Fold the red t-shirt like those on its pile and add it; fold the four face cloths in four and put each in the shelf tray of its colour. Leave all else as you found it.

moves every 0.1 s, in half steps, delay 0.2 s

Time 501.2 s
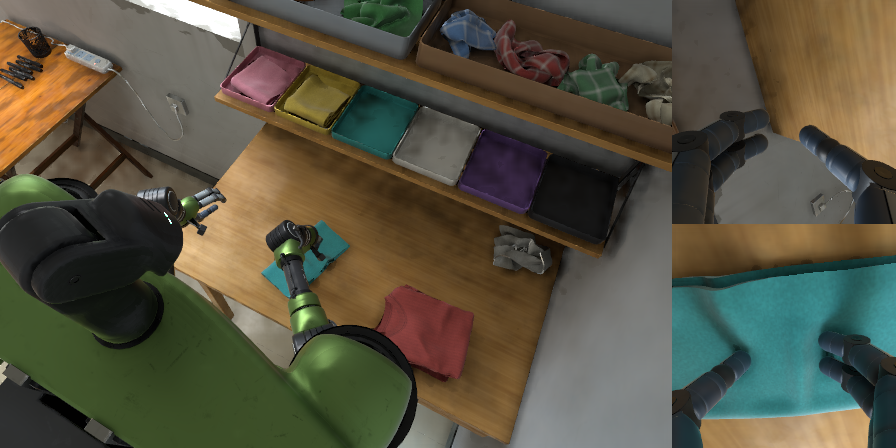C560 R484811397500600500431500427054t500465646i512535647m488536647e497734304 L420763417553557563447580472024t500521645i512480646m488480647e413742305

Rt500505500i500495500m500495500
Rt500506500i500495500m500495500
R501502497t500506500i500495500m500495500
Rt500506500i500495500m500495500
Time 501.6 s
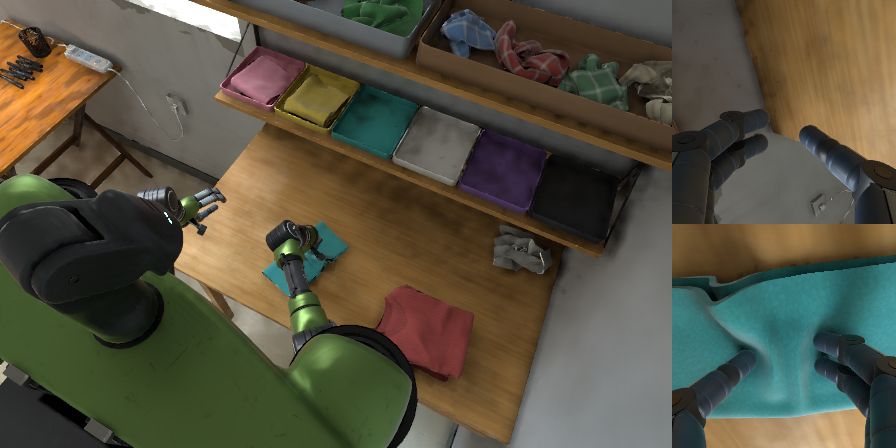C560 R484811397500600500431500427045t500469646i512531647m488532647e497734304 L420763417553557563447580472024t500521645i512480646m488480647e413742305

Rt500506500i500495500m500495500
Rt500506500i500495500m500495500
Rt500506500i500495500m500495500
Rt500506500i500495500m500495500
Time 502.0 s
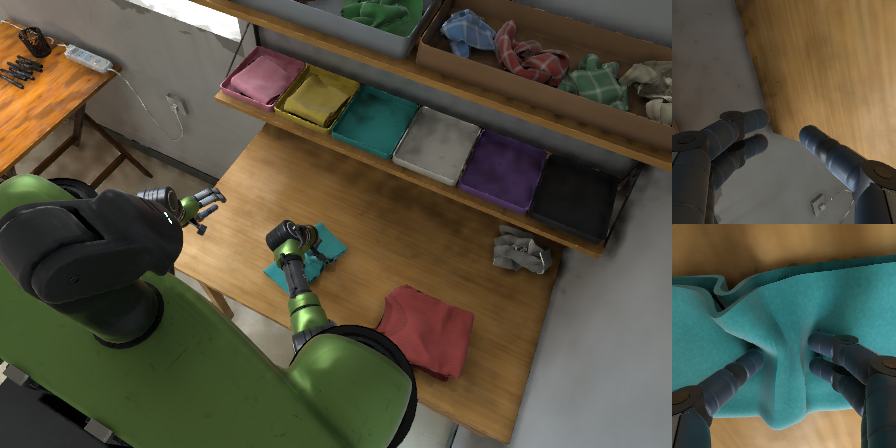C560 R484811397500600500431500427035t500475646i512527647m488527647e497734304 L420763417553557563447580472024t500521645i512480646m488480647e413742305

Rt500506500i500495500m500494500
Rt500507500i500495500m500494500
Rt500507500i500495500m500494500
Rt500507499i500495500m500494500
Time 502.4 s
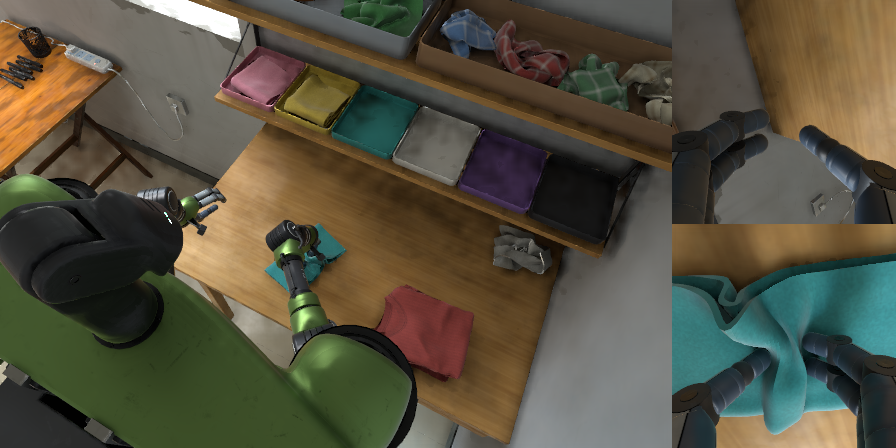C560 R484811397500600500431500427024t500481646i512522647m488523647e497734304 L420763417553557563447580472024t500521645i512480646m488480647e413742305

Rt500507499i500494500m500494500
Rt500507499m500493499
Rt500502499i500494499m500493499
Ri500493499m500493499
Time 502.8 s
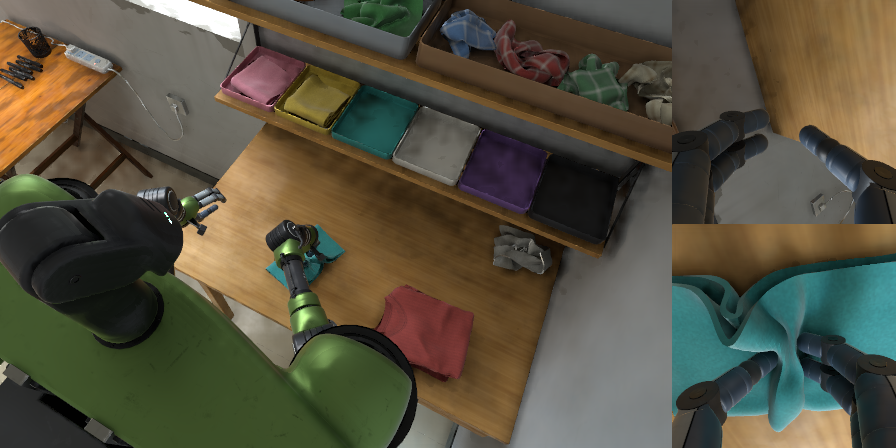C560 R484811397500600500431500427014t500487646i512518647m488518647e497734304 L420763417553557563447580472024t500521645i512480646m488480647e413742305

Rm500493499
Ri500494499m500493499
Ri500494499m500498499
Rt500502499
Rt500504499i500497499m500496499
Rt500511496i500492497m500490497
Rt500518491i500487494m500485494
R501494497t500520490i500485493m500483493
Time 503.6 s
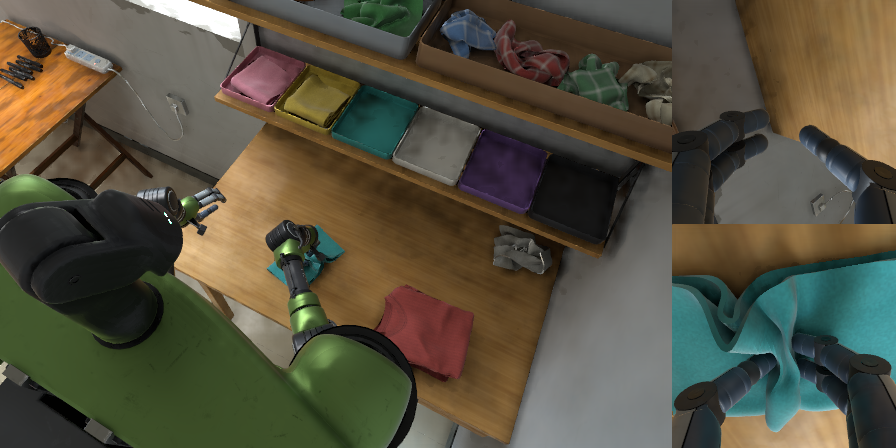C560 R484811397500600500431500427011t500486646i512514647m488515647e497734304 L420763417553557563447580472024t500521645i512480646m488480647e413742305

R501484497i500485494
R501470497
R501450497
R501434497
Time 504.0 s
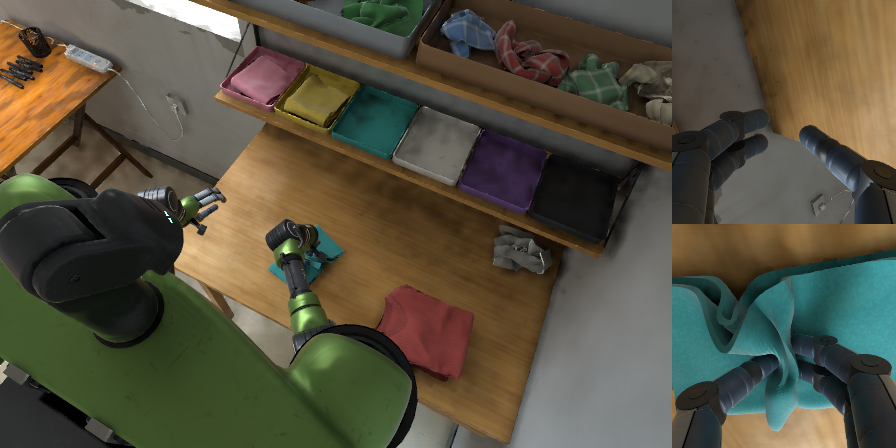C560 R484809397500600500431500427007t500488645i512513646m488512646e497735304 L420763417553557563447580472024t500521645i512480646m488480647e413742305

R501424497
R501424497
R501424497
R501424497
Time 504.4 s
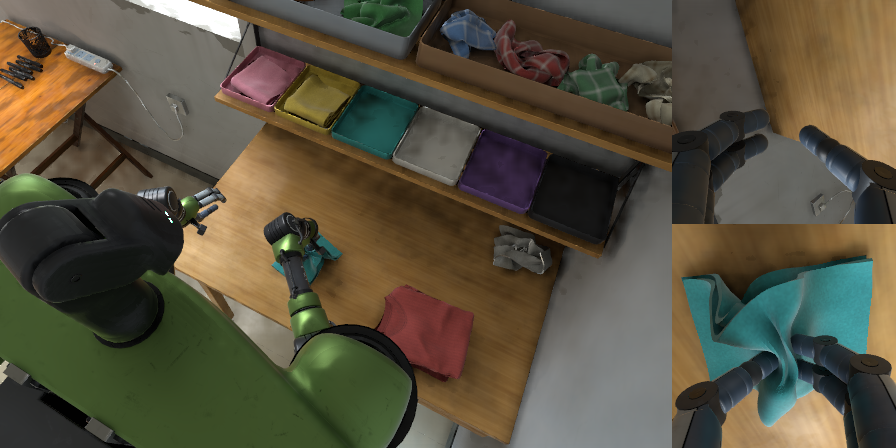C560 R484799397500600500431500427007t500488645i512513646m488512646e498735302 L420763417553557563447580472024t500521645i512480646m488480647e413742305

R500424496
R500422496
R499422496
R499422498
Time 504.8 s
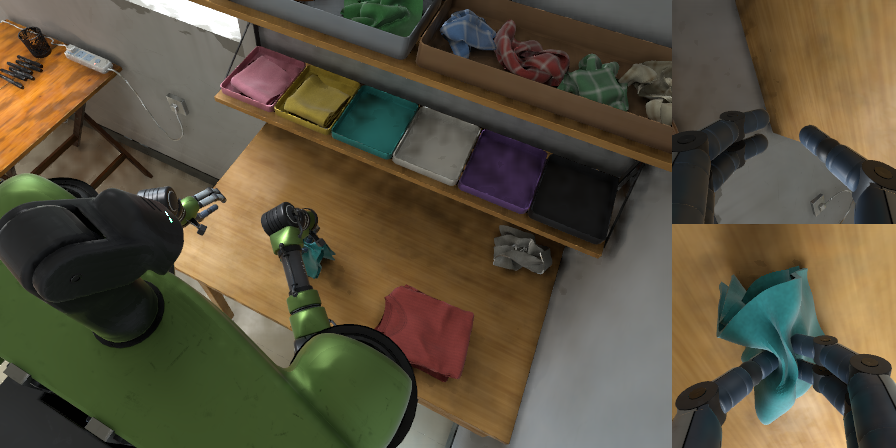C560 R484786397500600500431500427007t500488645i512513646m488512646e498736301 L420763417553557563447580472024t500521645i512480646m488480647e413742305

R502422499502498499500
R504424499501496497500
R506424500503496497500
R509426501503494497500
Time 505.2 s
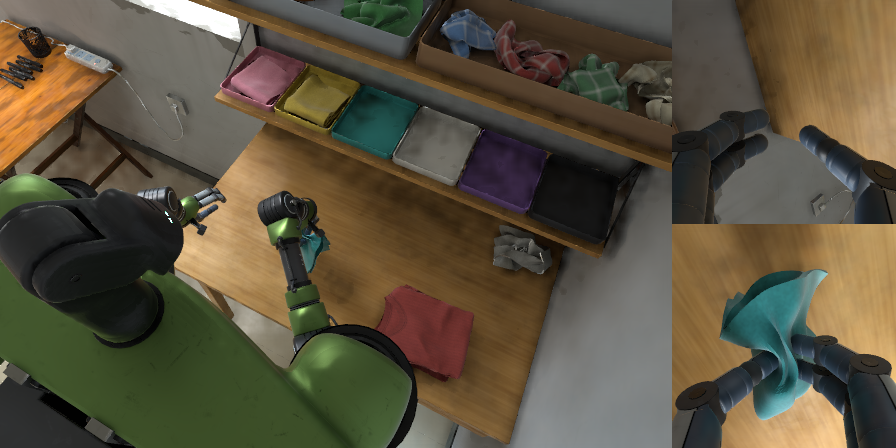C560 R484773397500600501432501427007t500488645i512513646m488512646e497735303 L420763417553557563447580472024t500521645i512480646m488480647e413742305

R513426501506494498500
R519426504
R522426507506496498500
R523428508505496496500
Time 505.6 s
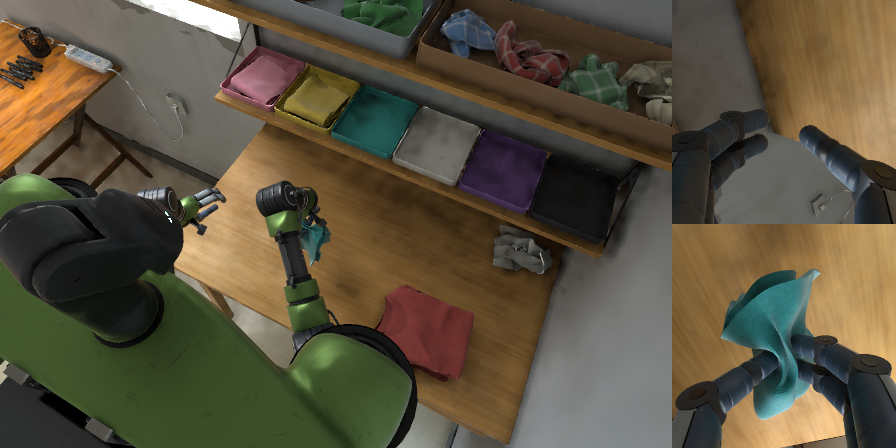C560 R485760397502600503434503425007t500488645i512513646m488512646e497734304 L420763417553557563447580472024t500521645i512480646m488480647e413742305

R524428508505494496500
R525428510503494497500
R524428508504494499500
R524428508506494498500
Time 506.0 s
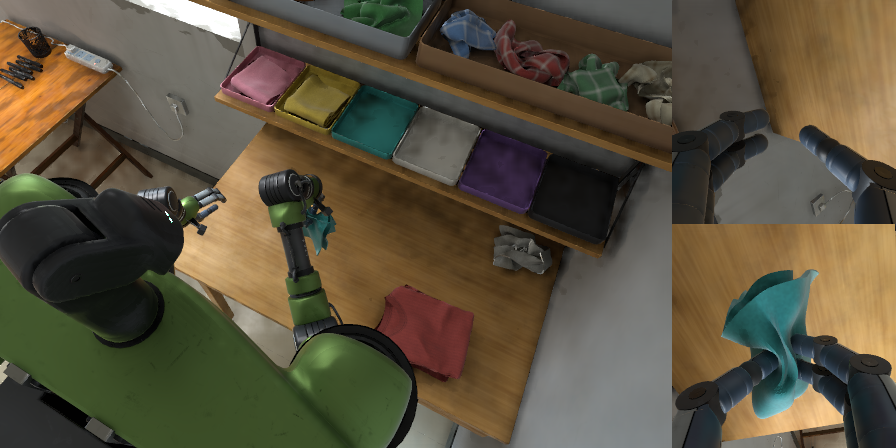C560 R489748399503600506436507423007t500488645i512513646m488511646e497733307 L420763417553557563447580472024t500521645i512480646m488480647e413742305

R524428508505496496500
R526428507505496496500
R524428508507494495500
R525428510509492495500
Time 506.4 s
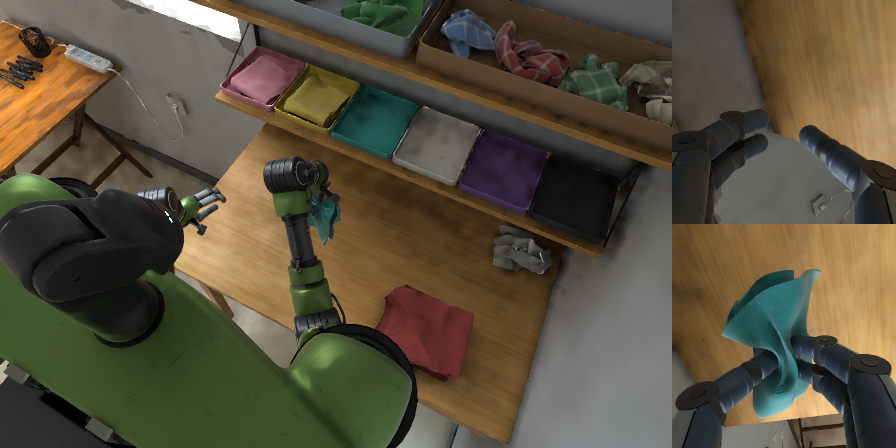C560 R493736401504600509439509422007t500488645i512513646m488511646e497731312 L420763417553557563447580472024t500521645i512480646m488480647e413742305

R523428510509492495500
R525428510508494493500
R525430510508494493500
R526430511509492495500
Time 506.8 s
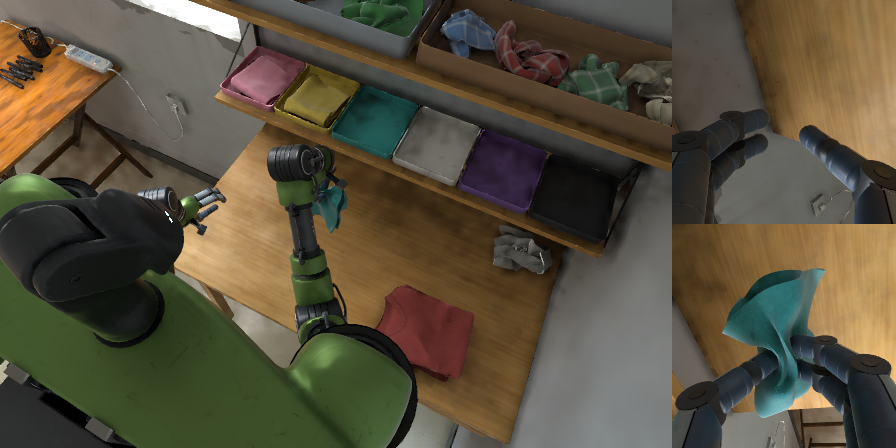C560 R497724403507599513442514420007t500488645i512512646m488511646e498728317 L420763417553557563447580472024t500521645i512480646m488480647e413742304

R527430513509492495500
R528430517509492495500
R531434518510494492500
R530436523510492494500
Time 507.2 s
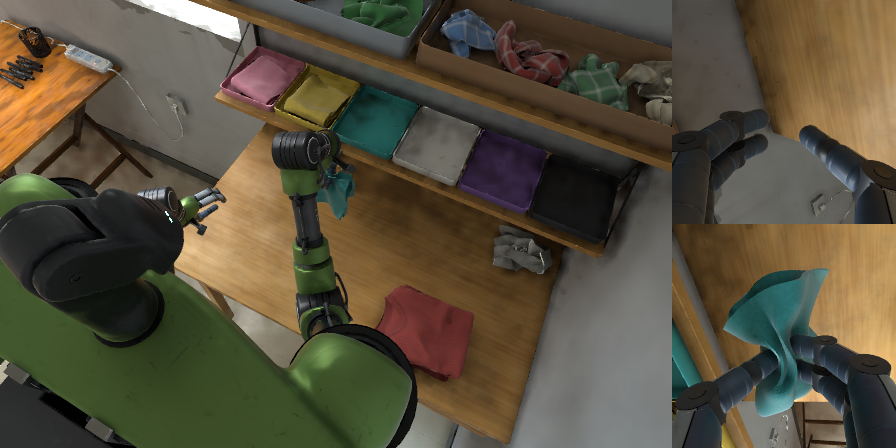C560 R502712406510598518446520418007t500488645i512512646m488511646e498724322 L420763417553557563447580472024t500521645i512480646m488480647e413742304

R529438525512492493500
R529440532512492493500
R532444537513494491500
R534450543515496490500
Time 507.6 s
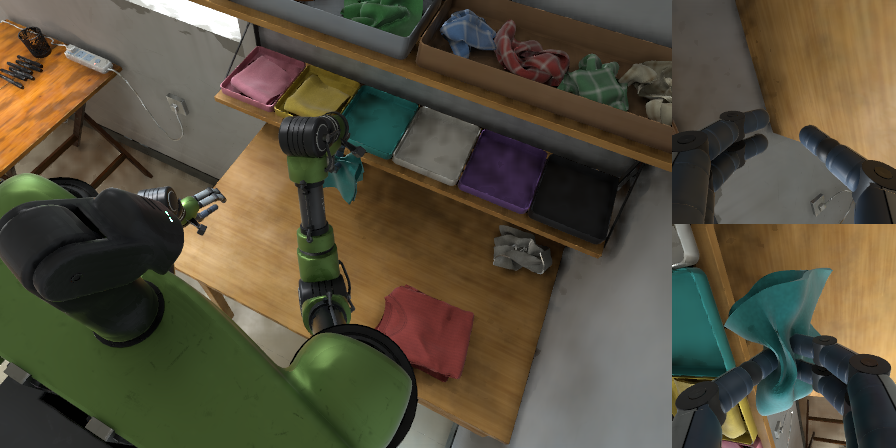C560 R507702411512596524451527417007t500488645i512512646m488511646e499720328 L420763417553557563447580472024t500521645i512480646m488480647e413742304

R535456546517496489500
R534464545518496491500
R530470538514496492500
R523480526510498494500
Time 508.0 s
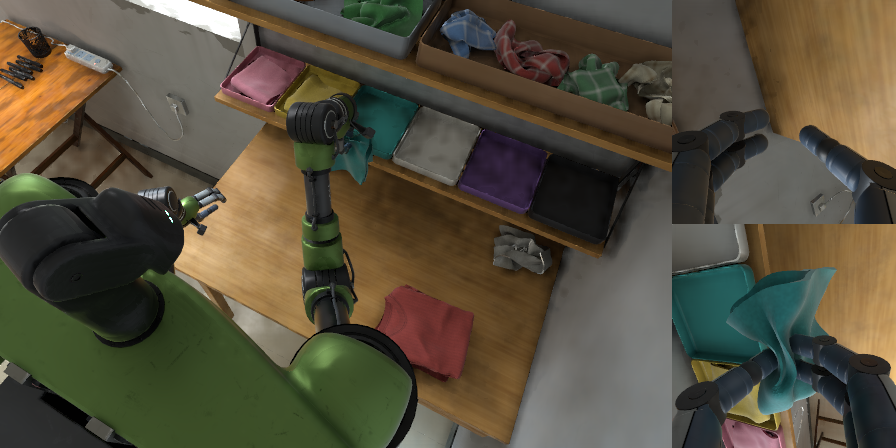C560 R512693419517593532454537419006t500488645i512512646m488511646e501716333 L420763417553557563447580472024t500521645i512480646m488480647e413742304

R514488514
hold
hold
hold
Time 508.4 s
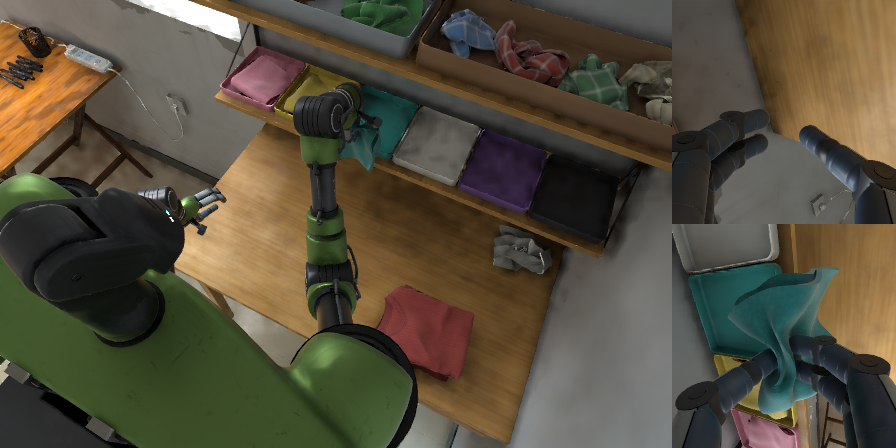C560 R516690424520591537457542420006t500488645i512512646m488511646e502714334 L420763417553557563447580472024t500521645i512480646m488480647e413742304

hold
hold
hold
hold
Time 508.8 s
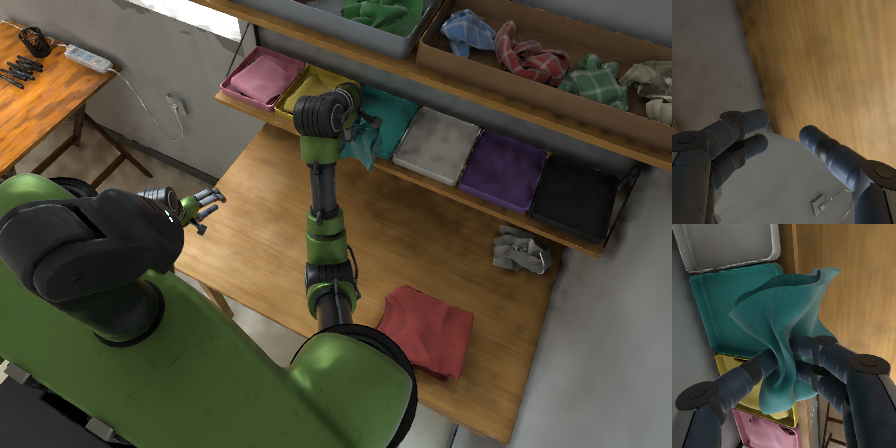C560 R516690424520591538457542421006t500488645i512512646m488511646e502714334 L420763417553557563447580472024t500521645i512480646m488480647e413742304

hold
hold
hold
hold
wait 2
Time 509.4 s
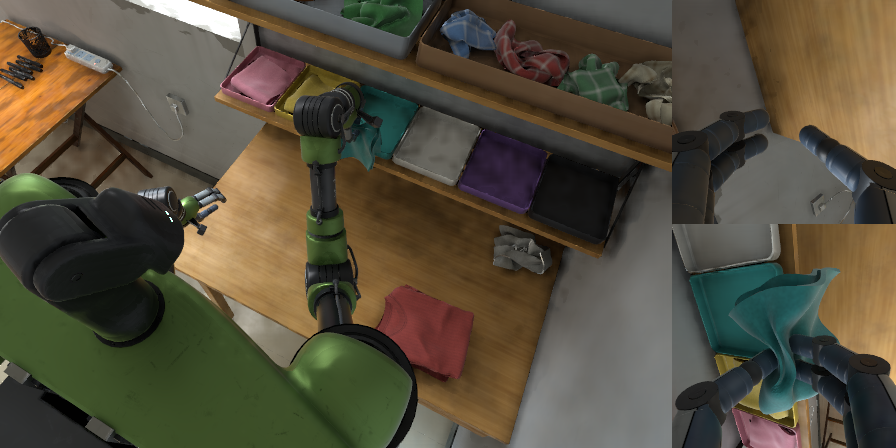C560 R516690424520591538457542421006t500488645i512512646m488511646e502714334 L420763417553557563447580472024t500521645i512480646m488480647e413742304

R504498505502500499500
R510498515506500498500
R518500530509500496500
R522500541512498493500
R524502546514498492500
R525502548518500491500
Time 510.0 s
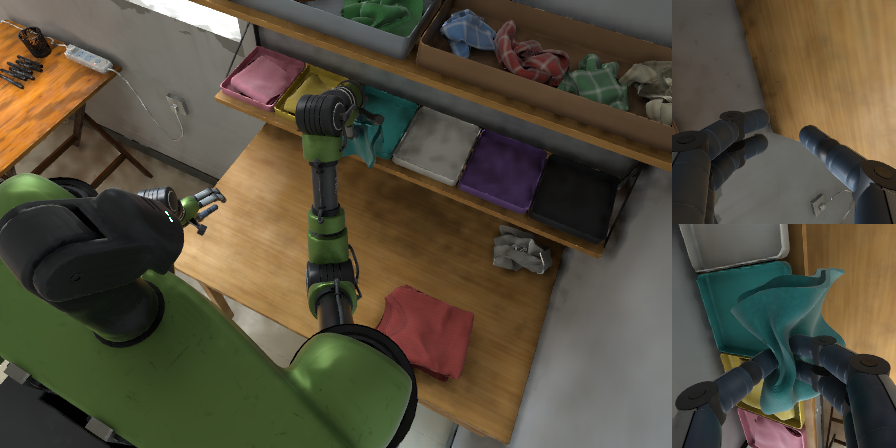C560 R518690428521589540457545422006t500488645i512512646m488511646e503714335 L420763417553557563447580472024t500521645i512480646m488480647e413742304

R524502544520500490500
R521500539522500489500
R519500531524500489500
R516500526524500489500
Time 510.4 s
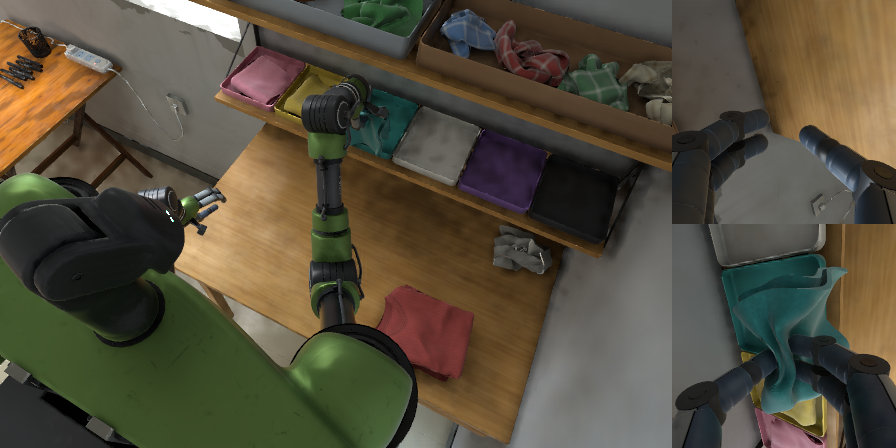C560 R522691436525584548460554426006t500488645i512511646m488510646e504714335 L420763417553557563447580472024t500521645i512480646m488480647e413742304

R515502522523500487500
R515500522523500487500
R516500526523500487500
R517500532524498489500
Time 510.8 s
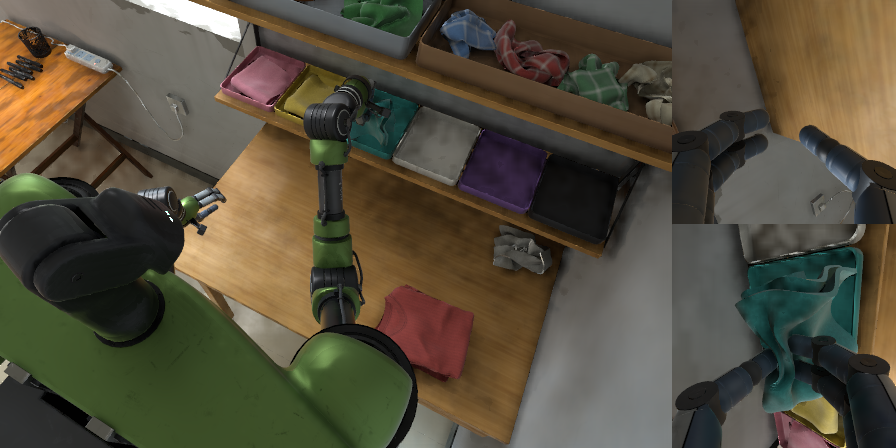C560 R525691442531575558464566434006t500488645i512511645m488510645e505716332 L420763417553557563447580472024t500521645i512480646m488480647e413742304

R521502539520498490500
R525502544518500491500
R527502547514500492500
R528502549513500495500
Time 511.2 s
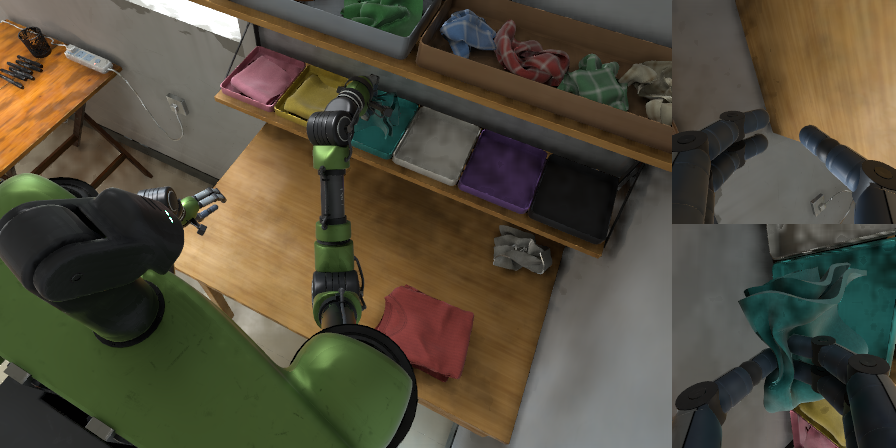C560 R528691448535565567469576443006t500488645i512511645m488510645e506718330 L420763417553557563447580472024t500521645i512480646m488480647e413742304

R530500549513500495500
R529502547513500495500i500488495
R527502547510500494500
R527504547509500495500
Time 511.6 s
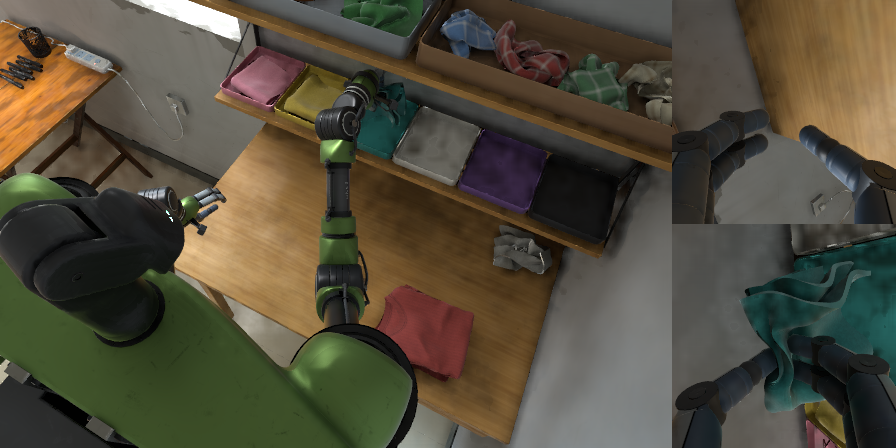C560 R533692457537559571471581448006t500488645i512511645m488510645e507716333 L420763417553557563447580472024t500521645i512480646m488480647e413742304

R530504549509500496500
R530504549509500496500
R529506547507498497500
R526506546507498497500
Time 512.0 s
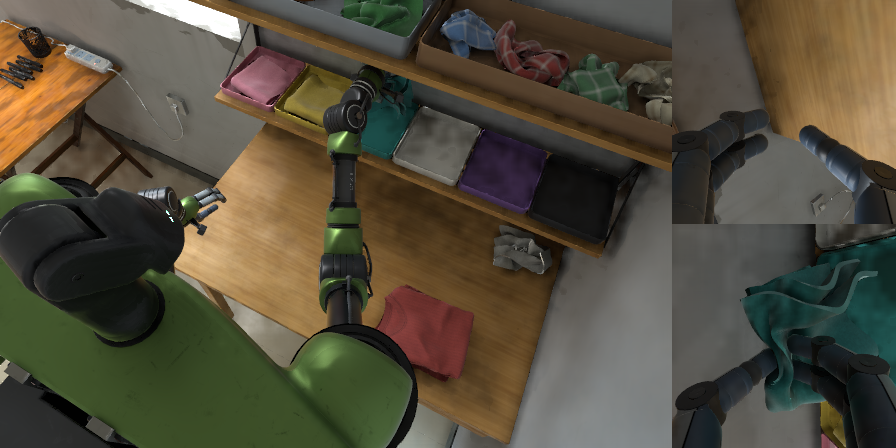C560 R537693466539554574473584452005t500488645i512510645m488510645e509712336 L420763417553557563447580472024t500521645i512480646m488480647e413742304

R523506538
R520504529506500498500
R510502515
R506500504
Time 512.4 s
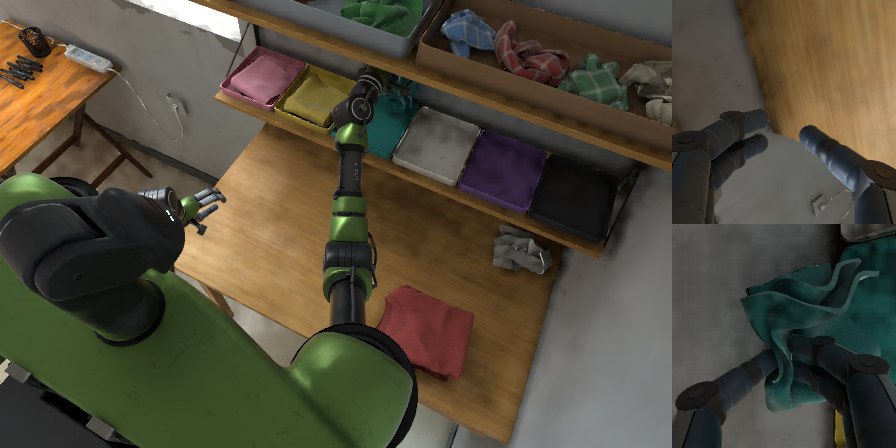C560 R542694475539551576475586455005t500488645i512510645m488510645e512707341 L420763417553557563447580472024t500521645i512480646m488480647e413742304

hold
hold
hold
hold
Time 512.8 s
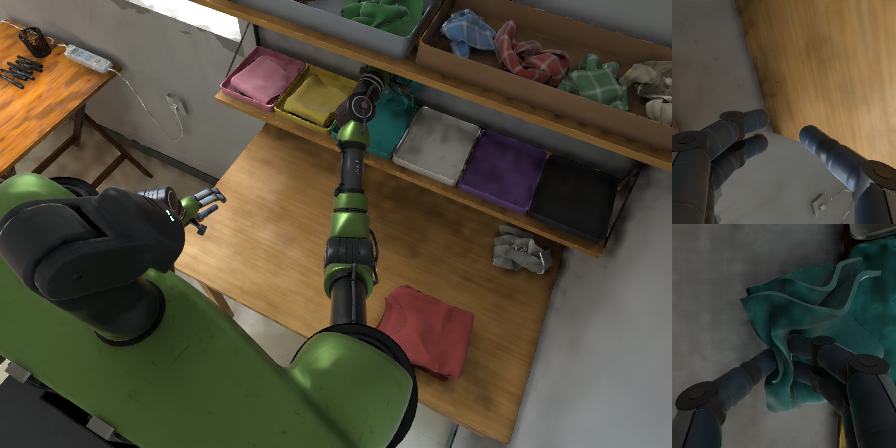C560 R543694476540550577475586456005t500488645i512510645m488510645e512705342 L420763417553557563447580472024t500521645i512480646m488480647e413742304

hold
hold
R500496496
hold
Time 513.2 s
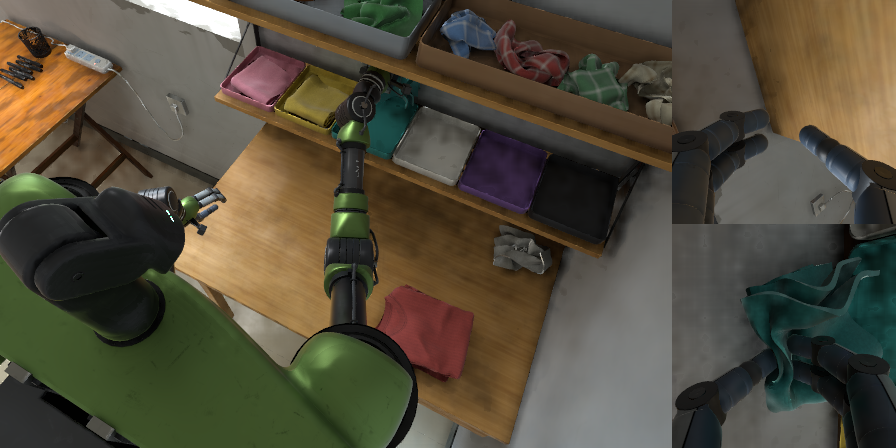C560 R543694476540550577475586456005t500488645i512510645m488510645e512705342 L420763417553557563447580472024t500521645i512480646m488480647e413742304

R502496495
hold
hold
hold
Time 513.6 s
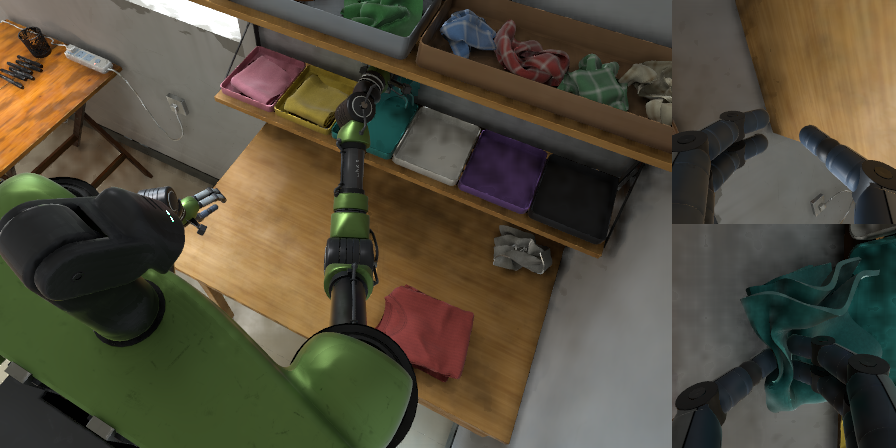C560 R543694476540550577475586456005t500488645i512510645m488510645e512705342 L420763417553557563447580472024t500521645i512480646m488480647e413742304

hold
hold
R497502493500500500500
R496508489498500501500
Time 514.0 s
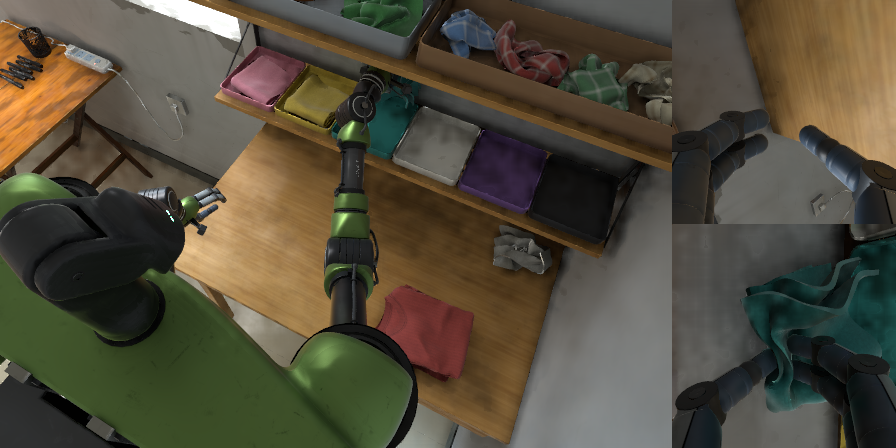C560 R543694476540550577475586456005t500488645i512510645m488510645e512705342 L420763417553557563447580472024t500521645i512480646m488480647e413742304

R494516483496500501500
R492522479494500502500
R491526476494500502500
R488524475493500503500
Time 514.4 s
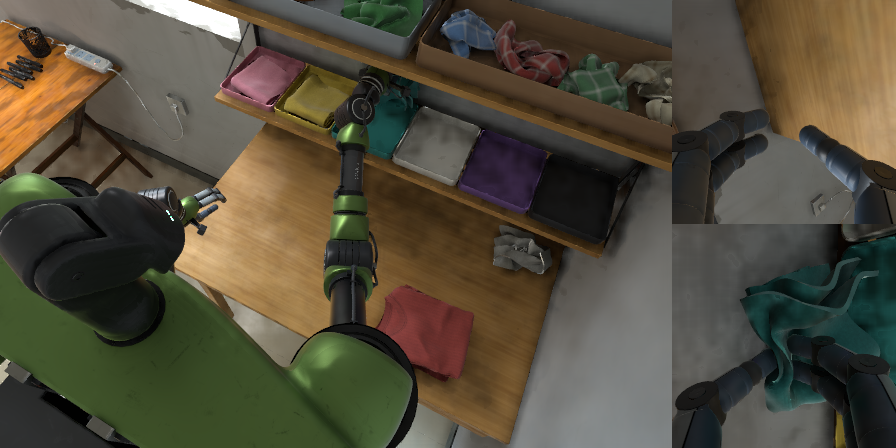C560 R542696475539552576475586455005t500488645i512510645m488510645e512706341 L420763417553557563447580472024t500521645i512480646m488480647e413742304

R487522473491500505500
R487520471490500506500
R488520470490500506500
R488520470490500506500
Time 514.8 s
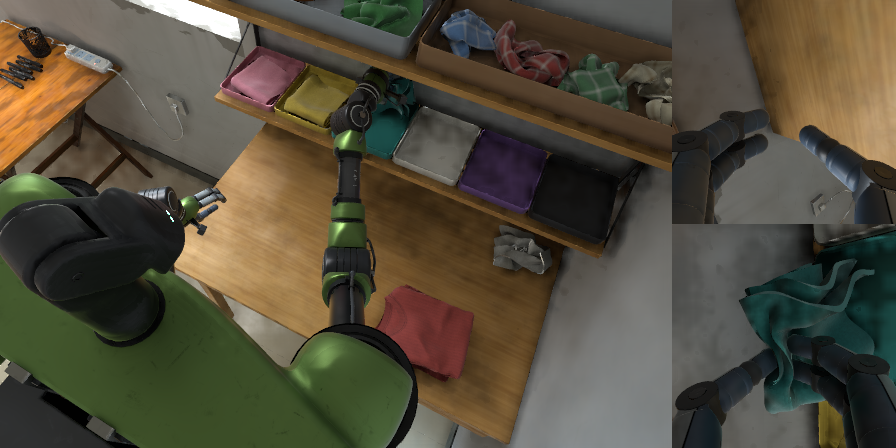C560 R540701471538556573473583451005t500488645i512510645m488510645e511709339 L420763417553557563447580472024t500521645i512480646m488480647e413742304

R488522470490500506500
R488520470490502506500
R487520471489500504500
R487522471487500505500
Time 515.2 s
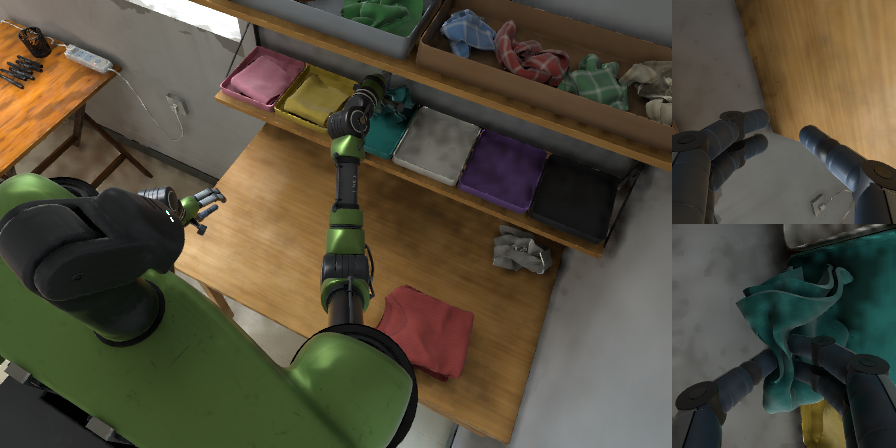C560 R537705466536562570470578446005t500488645i512511645m488510645e510712336 L420763417553557563447580472024t500521645i512480646m488480647e413742304

R487522471488500507500
R487522473488500507500
R487522473488500507500
R487522473488500507500
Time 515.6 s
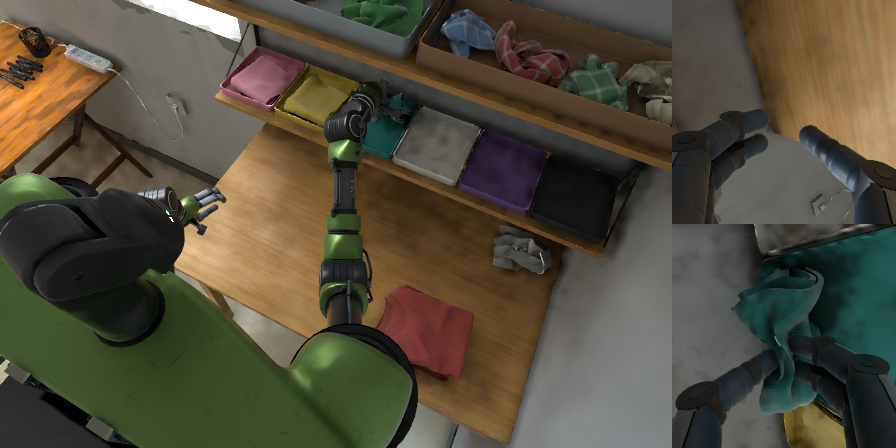C560 R535709462534568565467573440006t500488645i512511646m488510646e510714334 L420763417553557563447580472024t500521645i512480646m488480647e413742304

R487520471488500507500
R487518471488500507500
R487518471488500507500
R488518470488500507500
